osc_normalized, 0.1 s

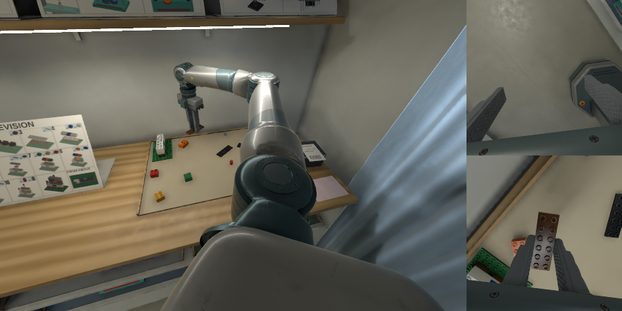R 489 -727 113, 0 1 -100, -93 38 1, 31. L 495 488 425, 0 0 -100, 0 -100 0, 128. Base. Head -72 41. Camera 79 -81 579, 23 -72 -66, -95 -30 0

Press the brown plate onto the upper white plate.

[0.129, 0.076, 0.003, -0.001, 0.010, 0.204, 0.99, 0.000, 0.000, 0.000, 0.000, 0.000, 0.000, -1.00, 0.000, 0.000, 0.000, 0.000, 0.000]
